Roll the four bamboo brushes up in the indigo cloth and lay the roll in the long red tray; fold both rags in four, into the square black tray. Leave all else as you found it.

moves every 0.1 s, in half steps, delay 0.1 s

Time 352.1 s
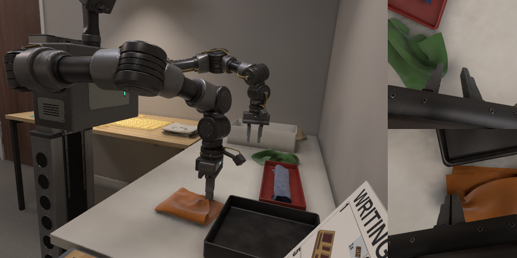C512 R513591431500600499468499405002e468498397 L567571530500600500401500513034e526484571

R502486492499502497500
R505492491
R509498489499502497500
R512500488498502496500
R513500489
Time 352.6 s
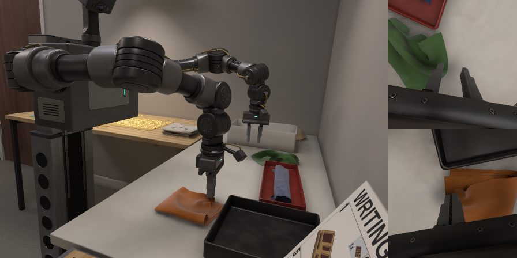C512 R514589429502600498466499406002e468497396 L567571530500600500401500513034e526484571

R514498492499502497500
R511498493
R508500495
R504500498
R501500498498500499500
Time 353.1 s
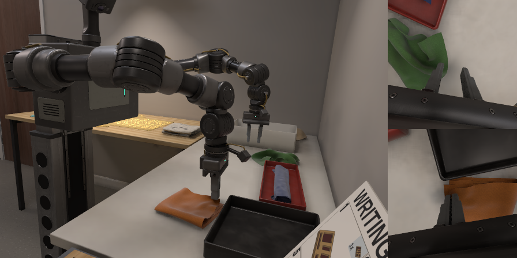C512 R517589427504600498465499406002e468497396 L567571530500600500401500513034e526484571

hold
hold
hold
R503500499502502501514
R505500496502504501505
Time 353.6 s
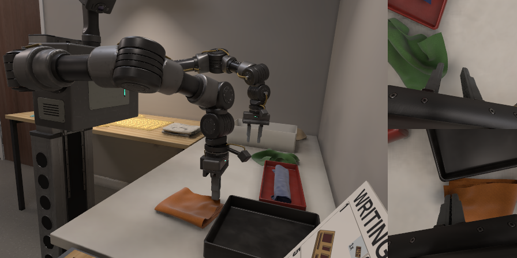C512 R517589427504600497465499406003e468497397 L567571530500600500401500513034e526484571

R506502494503506499500
R507504492501508498492
R508504495500508500500
R505504499502506501506
R503504499502504501500
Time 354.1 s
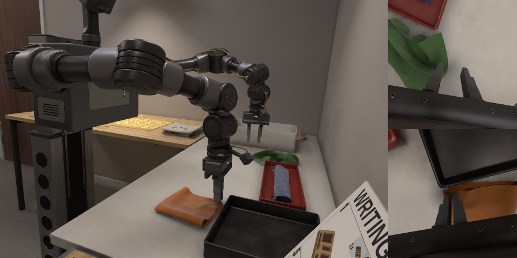C512 R519589426504600499459500409009e468498397 L567571530500600500401500513034e526484571

R501506498501504498500
R499506502501504498500
R500504504502502501505
R501502505502502501500
R501500505502502501500
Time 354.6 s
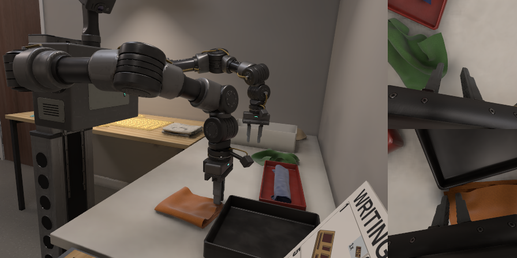C512 R519591426504600500457501410014e469500397 L567571530500600500401500513034e526484571

R500500504503502499500
R500498504503502499504
R500498504502504501500
R500498504e501492503
R500492504503502499500e499488502
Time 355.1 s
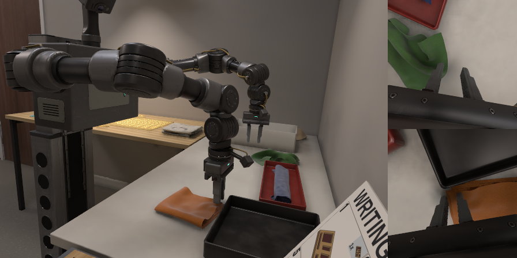C512 R519590427503600501455503411018e469500397 L567571530500600500401500513034e526484571

R499482506503502499504e498484496
R499472506
R499466506502502501500
R500468504502502501500
R498472503502502501504
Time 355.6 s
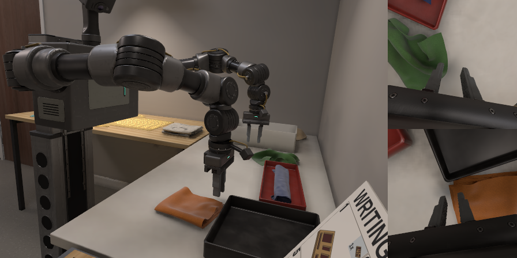C512 R519584429503600503453504412022e468495397 L567571530500600500401500513034e526484571

R494480499502502501500
R486486492503502499500
R480490483
R472490476502502501504
R465488469
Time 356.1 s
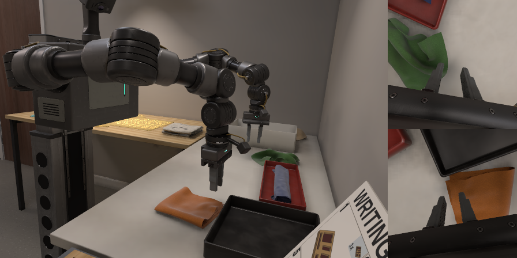C512 R515580426503600505452506413030e465493391 L567571530500600500401500513034e526484571

R459488464502502501500
R456490457
R455492454502500501504e459488447
R453492453502500501500
R449492453502502501500
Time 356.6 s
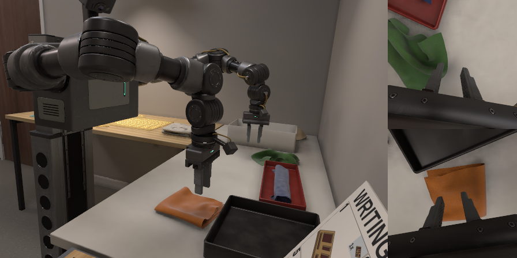C512 R504577415503600506451507413034e455491377 L567571530500600500401500513034e526484571

R450494456
R453494458502500501504
R457496463502500501500
R463496468
R470496472e470486477
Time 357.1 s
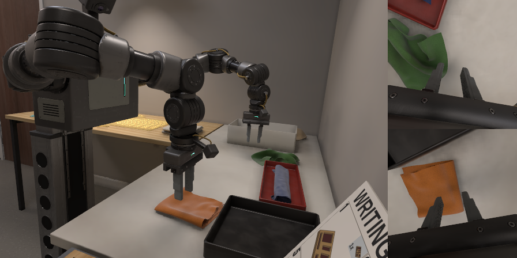C512 R492576405503600507450508414038e443491365 L567571530500600500401500513034e526484571

R477494479e475482483
R486496489e484490488
R495498497502500501505e495498497
hold
hold
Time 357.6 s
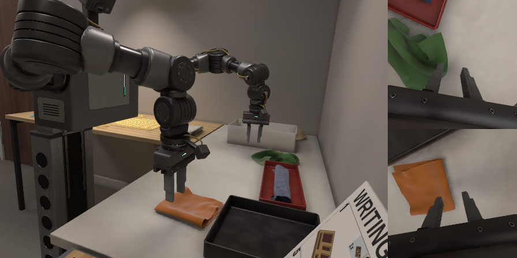C512 R489575402502600508450508414043e440488363 L567571530500600500401500513034e526484571

R500500500500500500497
hold
hold
hold
R501512505501500498500
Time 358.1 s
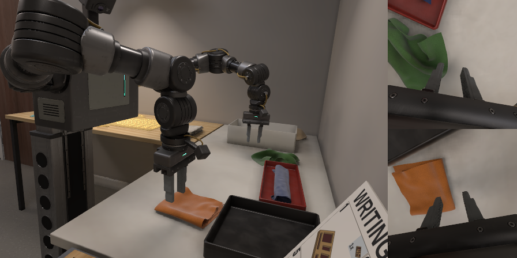C512 R489575402502600508450508414040e440488363 L567571530500600500401500513034e526484571

R504526509505498496497
R503536514506494494500
R505540515506494494500
R505538515508494495500
R504534512508496495500
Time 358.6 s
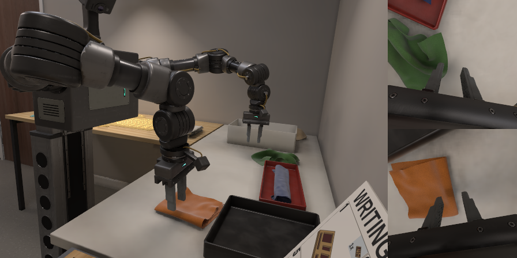C512 R490584405506599513454514412037e440496362 L567571530500600500401500513034e526484571

R504532509
R503532507
R502532504
R501532503
R499522502
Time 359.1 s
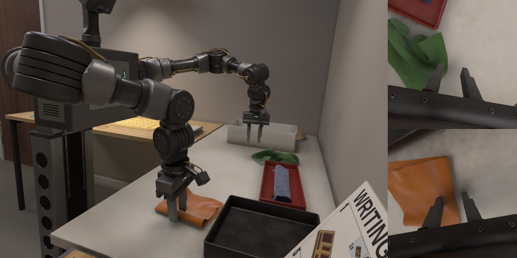C512 R491593407507599515455516412037e441502362 L567571530500600500401500513034e526484571

hold
hold
R500506500500500500495
R501506503503500499500e498500499
R502506504504500498491e497502498
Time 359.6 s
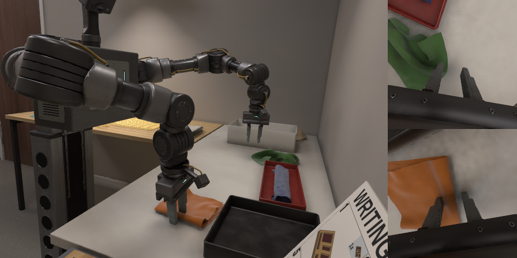C512 R491593407507599514455516412036e441502363 L567571530500600500401500513034e526485571

R501506505507498497500e492504490
R503504507507500497496
R504504509509500496500
R506504513510500495494
R504504509510500495500
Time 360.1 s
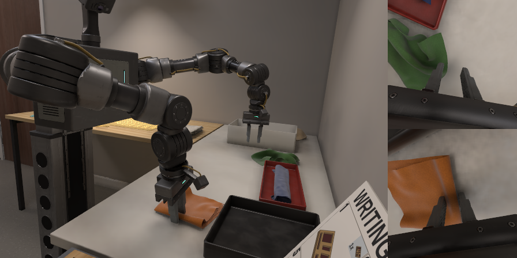C512 R491593408510598519456522413021e439503361 L567571530500600500401500513034e526484571

R504504505510500495495
R505504508513500494500
R503504507514500492496
R505504508517500491500
R505504508520500491496
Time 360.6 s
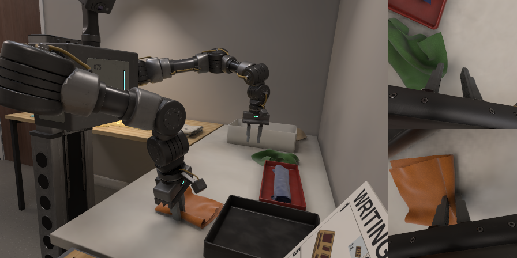C512 R492593409515594529457533416013e433506357 L567571530500600500401500513034e526484571

R504504509517500491500
R504504509514500492495
hold
R503506507504500498495
R503506507501500498495
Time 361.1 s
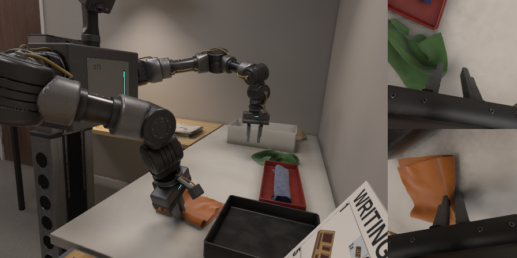C512 R492593410519591538459542419010e429508354 L567571530500600500401500513034e526484571

R502506504500500500495
hold
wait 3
R502502504
R502500504500498500500
R502498504498498499500
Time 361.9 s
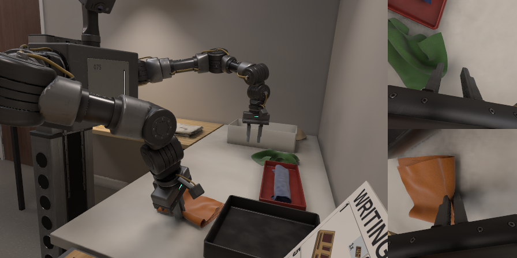C512 R492593410519591538459542419007e429508355 L567571530500600500401500513034e526484571

R501492503
R501486503497498498500
R501482503497498498500
R501478503497498498500
R501472503496498500500
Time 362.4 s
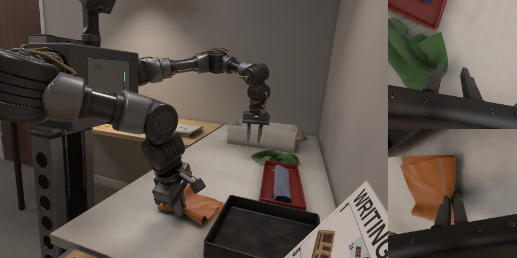C512 R493590411520591536461541418007e430506355 L567571530500600500401500512034e526484571

R502468504496498500500
R503466507496498500500e509470505
R500466507496498500500
R500464507494498499500
R503462511493496500500
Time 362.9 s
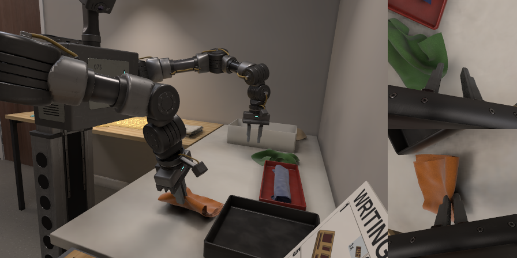C512 R493582412520593532463538415007e431499356 L567571530500600500401500513034e526484571

R506460513492496502500
R507460516490496501500
R506458520487496502500
R506460520486496503500
R508460519485496502500
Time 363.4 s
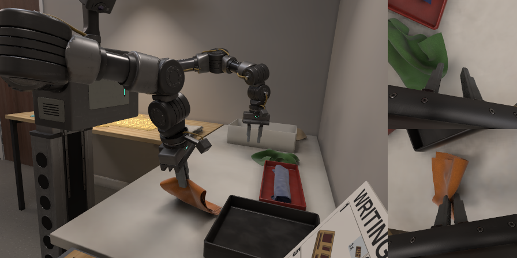C512 R495571416518595524465529411007e438490361 L567571530500600500401500513034e526484571

R508462514485496502500e530452535
R505462510486494503500
R502462504486492503500
R504464500486486501500
R508464498486480501500
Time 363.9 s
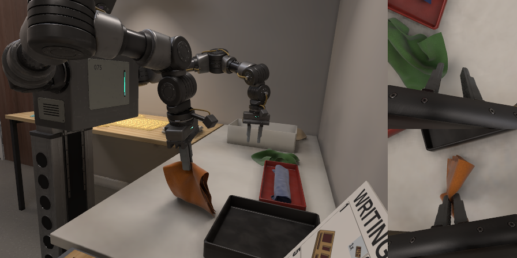C512 R496561419515598513470517406007e444479369 L567571530500600500401500513034e526484571

R511464497485474502500
R514466497485472502500e515450537
R514472497485472502500e511444539
R512476496487476502500e508456533
R508480495490482501500
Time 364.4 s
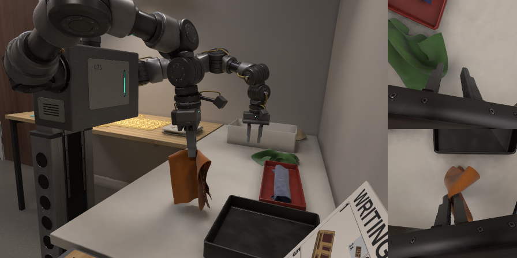C512 R499552418511599502493503400007e447467378 L567571530500600500401500513034e526484571

R505488496496490500500
hold
hold
hold
hold
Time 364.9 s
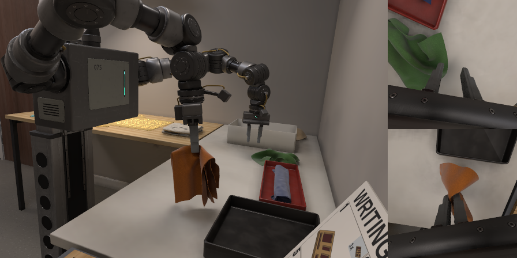C512 R500550417511599500499500400007e447466379 L567571530500600500401500513034e526484571

hold
hold
hold
hold
hold
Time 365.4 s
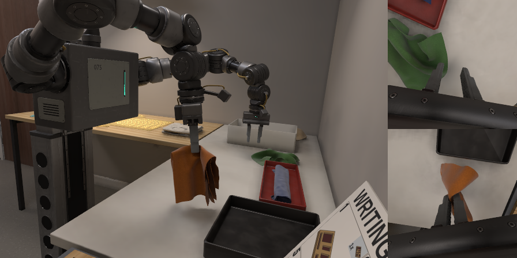C512 R500550417511599500499500400007e447466379 L567571530500600500401500513034e526484571

hold
R510498492501500498500
R522498483501502494500
R531498476502504492500
R535498472503504490500
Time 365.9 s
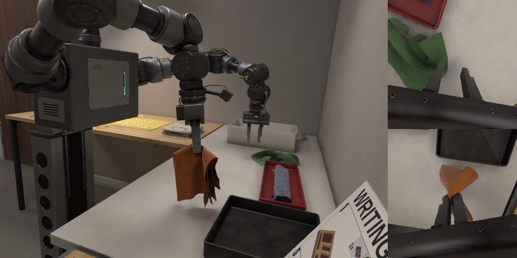C512 R503550415514599501498501400007e447467378 L567571530500600500401500513034e526484571

R540496468504504489500
R544496466504504489500
R546496467504504489500
R545496469504504489500
R543498468504504489500
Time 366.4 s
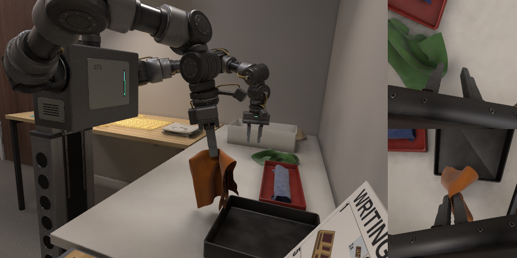C512 R515549407523597504495505400007e446470375 L567571530500600500401500513034e526484571

R542500469503504490500e500508496
R538502472503502490500e503506499
R538502472503502490500
R538508472502504492500
R538514472502504492500
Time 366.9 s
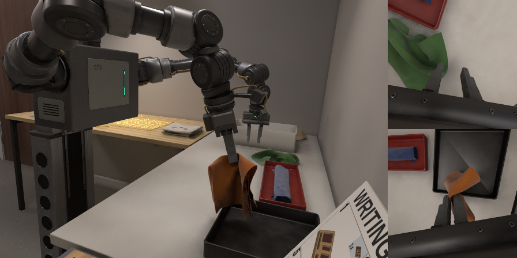C512 R525550399531595507493510401007e447474374 L567571530500600500401500513034e526484571

R540518473502504492500
R538516472501504491500
R537516473501504491500
R533518476501502494500
R531518479501502494500
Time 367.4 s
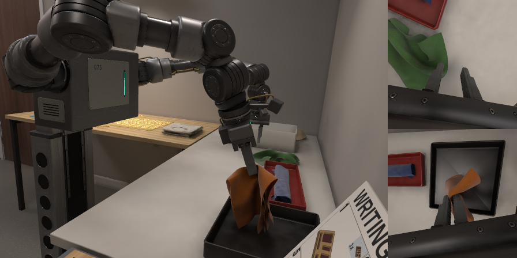C512 R535554391537592507490512401007e450480375 L567571530500600500401500513034e526484571

R527516482501502494500
R521512485
R516510489502502497500
R509504494
hold
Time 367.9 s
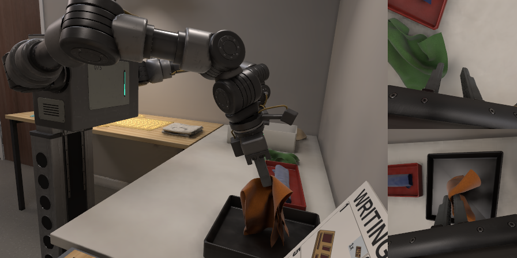C512 R541558387541591508489514402007e452484376 L567571530500600500401500513034e526484571

hold
hold
hold
hold
hold
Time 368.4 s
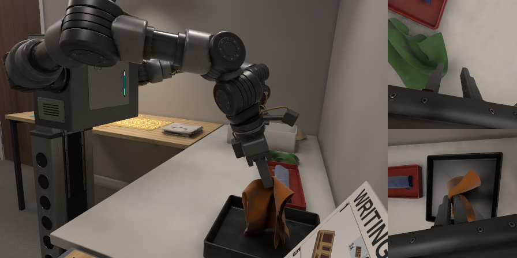C512 R542558387541591508489514402007e452484376 L567571530500600500401500513034e526484571

hold
hold
hold
hold
hold
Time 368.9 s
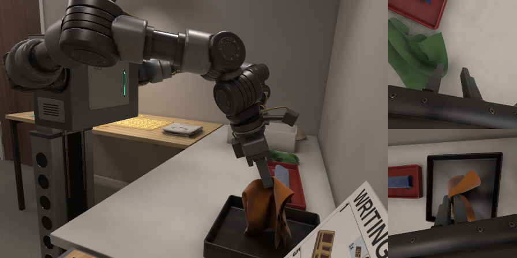C512 R542558387541591508489514402007e452484376 L567571530500600500401500513034e526484571

hold
hold
hold
R510498511498500499500
R519496523499502497500
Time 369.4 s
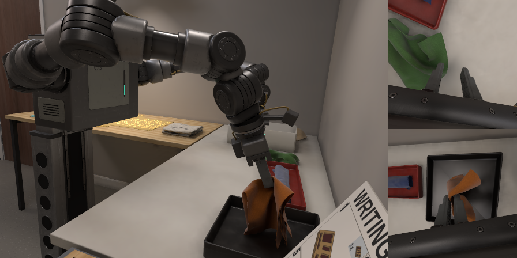C512 R542558387541591508489514402007e453484376 L567571530500600500401500513034e526484571

R526496534499502497500
R529496536500502496500e521496527
R530496535499502495500
R527494533499502495500
R521496527499502497500
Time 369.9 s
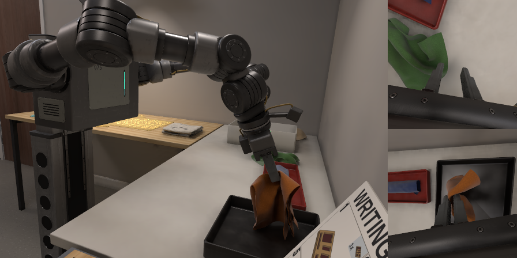C512 R549557396544589507488513402007e458484383 L567571530500600500401500513034e526484571

R513498517501502498500
R505504508501502498500
R496510495
R492520486502502501500
R488526481
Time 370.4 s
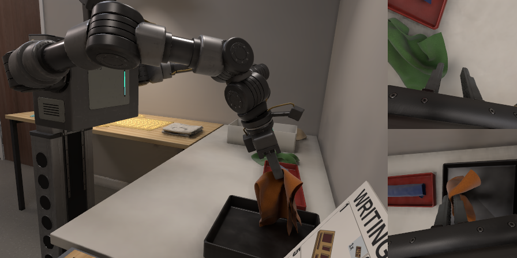C512 R551558398545589506487514402007e459485384 L567571530500600500401500513034e526484571

R487530478504500500500
R487530478
R487530478504500500500
R487530478503500502500
R487530476503500502500
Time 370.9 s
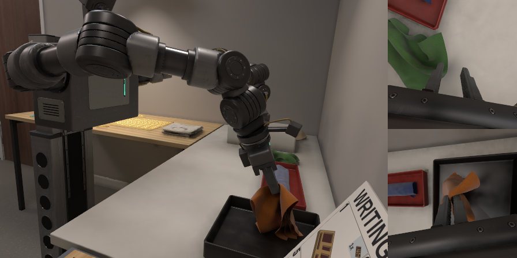C512 R548566393545589509486517403007e456491379 L567571530500600500401500513034e526484571

R485528475504500500500
R483528474506500501500
R484528472
R485526475504500500500
R486528477506500501500
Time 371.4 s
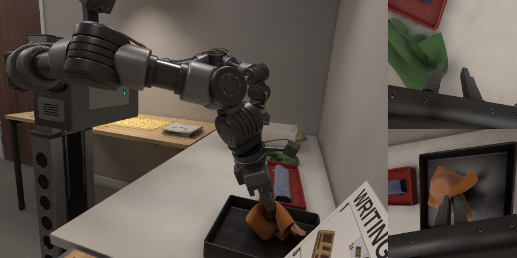C512 R544574386544589513486521403007e453496374 L567571530500600500401500513034e526484571

R486526477e490510489
R485524475503500502500
R485522475506502501500
R487522476506502501500
R487522478504500500500
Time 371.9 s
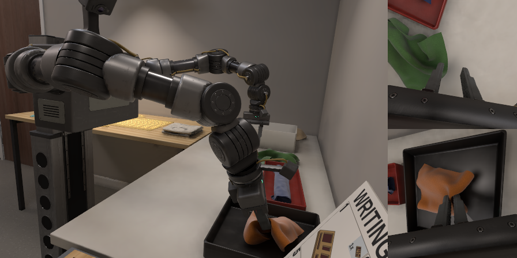C512 R540581379542589517485526405007e450500371 L567571530500600500401500513034e525485571

R489522479504500500500
R491518480504502500500
R490518485503502502500
R492516486503500502500
R492516486503498502500
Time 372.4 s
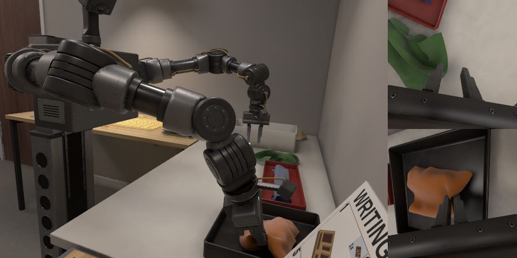C512 R537586375542589520484529406007e449504369 L567571530500600500401500513034e526485571

R493514489
R494512491502500501500
R494510494
R496508495502500501500
R498504496
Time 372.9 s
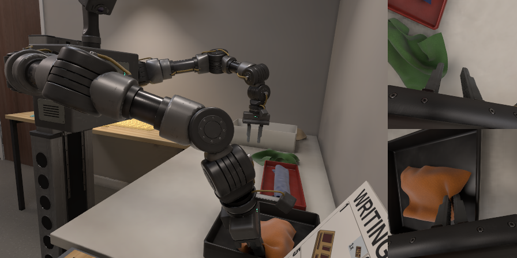C512 R536589372541589522484531406007e448506369 L567571530500600500401500513034e526485571

hold
hold
hold
R501492503
R501486505
R503478507497500501500
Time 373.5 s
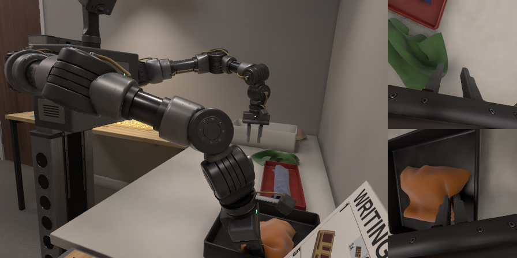C512 R536588372540589523484531406007e448505369 L567571530500600500401500513034e526485571

R503474507497502501500
R504472509497502501500
R504472509
R504470512497500501500
R505468515497500501500
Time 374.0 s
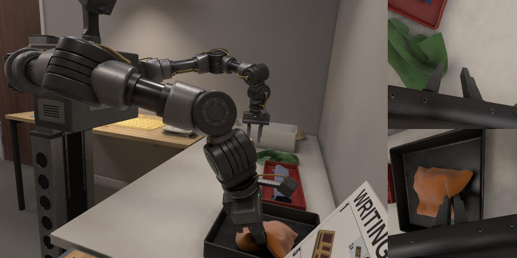C512 R537581374540589520483529406007e449501369 L567571530500600500401500513034e525485571

R508462519497500501500
R508462521497500501500
R511462525497500501500e511470513
R509464524497502501500e509468512
R509464524497502501500
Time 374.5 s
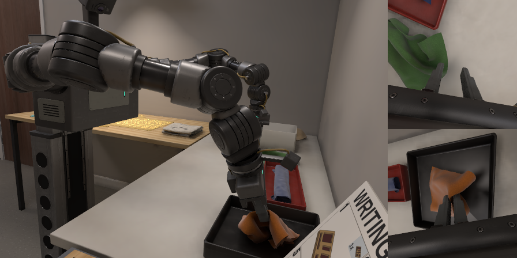C512 R539571380540590517482526405007e450493371 L567571530500600500401500513034e526484571

R509464524497500501500
R511460525497500501500
R511460525497502501500
R511460528497502501500
R512458531497500501500
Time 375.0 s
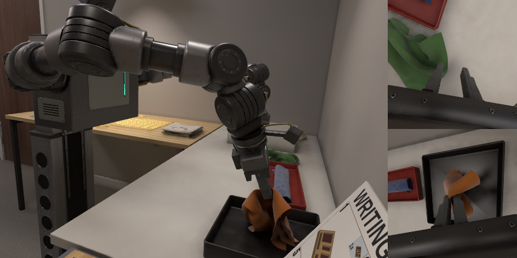C512 R542562387539591515481524405007e453487375 L567571530500600500401500513034e526484571

R512458531497500501500
R510462530
R508468521497500501500
R505476515
R504486509
